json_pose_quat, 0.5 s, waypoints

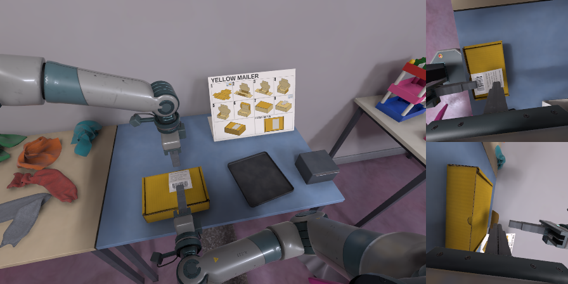R 501 14 909, 99 2 -14, 14 1 99, 0. L 581 15 955, 0 0 -100, 100 2 0, 0. Base. Camera 134 -17 1514, 67 -15 -73, -21 -98 0
{"right": {"position": [0.501, 0.014, 0.909], "rotation": [0.459, 0.529, 0.541, 0.466], "gripper": 0.000}, "left": {"position": [0.581, 0.015, 0.955], "rotation": [0.001, 0.699, 0.715, -0.001], "gripper": 0.000}, "base": [0.000, 0.000, 0.000]}

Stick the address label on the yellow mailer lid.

{"right": {"position": [0.500, 0.016, 0.890]}, "left": {"position": [0.568, 0.015, 0.922], "rotation": [0.003, 0.701, 0.714, 0.005]}}
